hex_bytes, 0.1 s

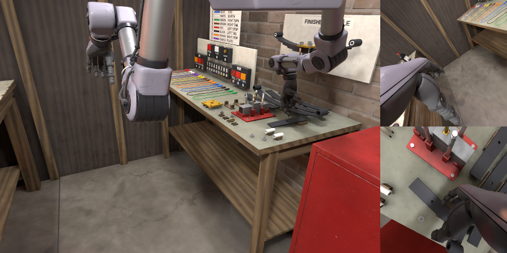R 484 418 1119, 30 58 -75, -22 81 54, 46, tips 15 4 125, 24 88 126, 5 44 74, -11 40 66, -27 37 59. L -285 211 879, 0 100 0, 45 0 -89, 96, tips 15 12 123, 26 -105 124, 5 -106 125, -16 -106 122, -40 -102 103. Base. Camera 1353, 0 41 91, 100 1 0

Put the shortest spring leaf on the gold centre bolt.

81381481768A7CE8A58B87FF8258008007EB800800800800800800800800800800800800800800800800000800800800800800800800800800800800800800800800800800800
